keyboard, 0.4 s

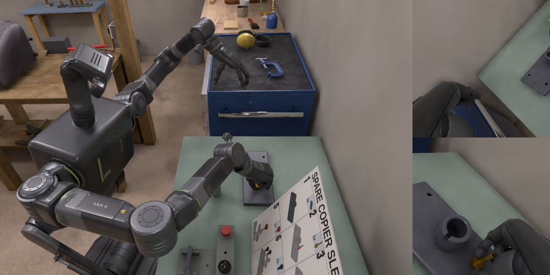R 136 763 655, 1 100 6, 98 -2 19, 6, tips 11 32 124, 19 62 125, 7 45 70, -10 42 61, -22 41 55. L 61 558 996, 0 100 0, -95 0 31, 96, tips 15 12 123, 21 -106 124, 4 -106 125, -13 -107 122, -28 -104 102. Base. Camera 1617, -4 64 77, 100 6 0

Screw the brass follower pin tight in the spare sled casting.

R> z5 thumb -2 -17 3 index -4 17 4
